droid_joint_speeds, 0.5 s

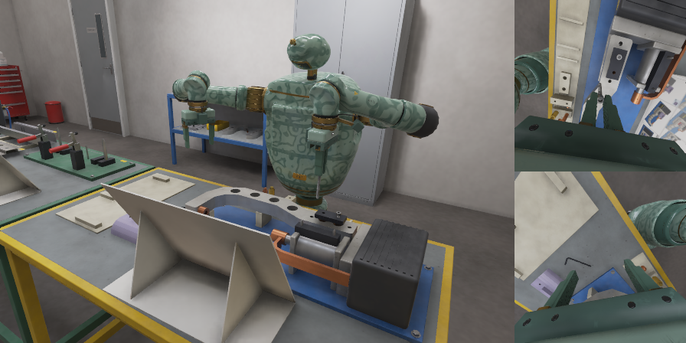R joints 110 66 -85 120 145 -125 39, 418 -301 207, 0 0 -100, -87 50 0, 84. L joints 105 37 -78 93 144 -133 13, 519 185 225, 0 -1 -100, 100 -6 0, 12. Torso joints 279. Base. Camera 1356 419 545, -83 -43 -36, -46 89 2

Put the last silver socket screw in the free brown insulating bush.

[-0.01, 0.00, 0.00, 0.00, -0.01, 0.01, -0.01, 0.24, -0.15, -0.01, 0.12, -0.21, -0.14, -0.06, -0.20, 1.00, 0.003, 0.000, 0.000, 0.000]
